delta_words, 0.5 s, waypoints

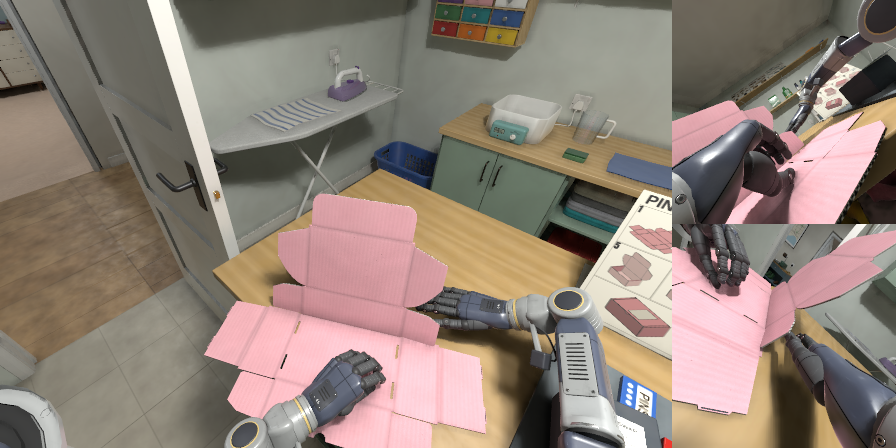R 268 645 384, -21 97 12, -85 -24 48, 29, tips 54 105 74, 27 143 96, 4 153 102, -17 145 98, -40 123 85. L 72 615 262, 66 61 44, -51 79 -34, 12, tips 15 -34 124, 21 -61 125, 4 -61 125, -12 -61 121, -27 -63 109. Base. Head 14 40. Camera 1490, 0 65 76, 100 0 0

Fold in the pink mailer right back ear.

R right 22 down 1 near 24 tipnear 2 cw 3 tipright 3 open 1t502499500i500500500m500500499r500500500l500500500 L down 9 tipaway 0 open 25t499524502i500500500m500500500r500500500l500499500 B500500500
